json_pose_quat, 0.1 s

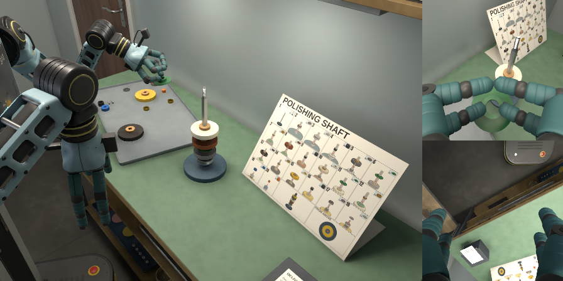R 339 -332 352, 0 0 -100, 0 100 0, 112, tips 19 -66 131, 19 66 131, -19 66 131, -19 -66 131. L 517 169 328, 81 -24 -53, -29 -96 0, 0, tips 19 9 107, 19 -7 105, -19 -15 110, -19 15 109. Base. Camera 453 -816 812, 16 78 -60, 98 -20 0
{"right": {"position": [0.339, -0.332, 0.352], "rotation": [0.001, 0.000, -1.000, 0.000], "gripper": 0.112, "thumb": [0.019, -0.066, 0.131], "index": [0.019, 0.066, 0.131], "middle": [-0.019, 0.066, 0.131], "ring": [-0.019, -0.066, 0.131]}, "left": {"position": [0.517, 0.169, 0.328], "rotation": [0.068, 0.866, -0.128, 0.479], "gripper": 0.000, "thumb": [0.019, 0.009, 0.107], "index": [0.019, -0.007, 0.105], "middle": [-0.019, -0.015, 0.110], "ring": [-0.019, 0.015, 0.109]}, "base": [0.000, 0.000, 0.000]}

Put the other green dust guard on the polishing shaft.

{"right": {"position": [0.339, -0.333, 0.352]}, "left": {"position": [0.527, 0.125, 0.347], "rotation": [0.068, 0.867, -0.123, 0.479], "middle": [-0.019, -0.007, 0.104], "ring": [-0.019, 0.008, 0.104]}}
